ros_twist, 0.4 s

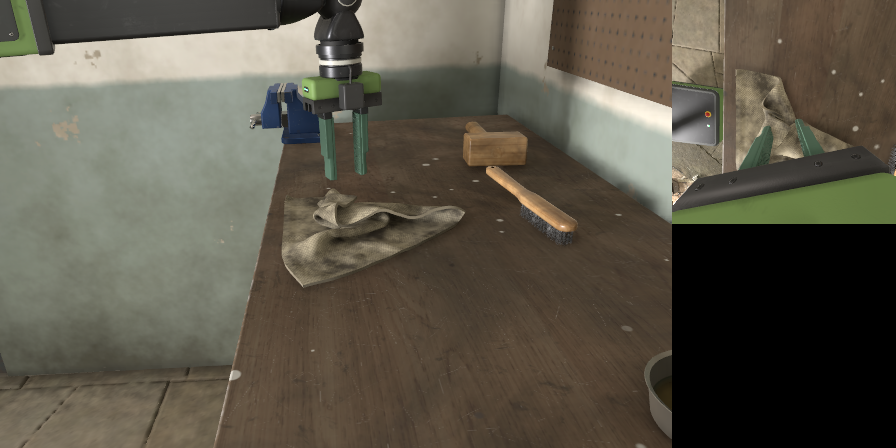R 764 301 964, 1 -1 -100, 93 37 1, 40. Camera 737 -536 1227, 1 92 -39, 100 -3 -4

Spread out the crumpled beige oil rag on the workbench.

twist: {linear: {x: 0.009, y: -0.007, z: -0.001}, angular: {x: 0.02, y: 0.01, z: 0.09}}
gripper: {position: 0.040}
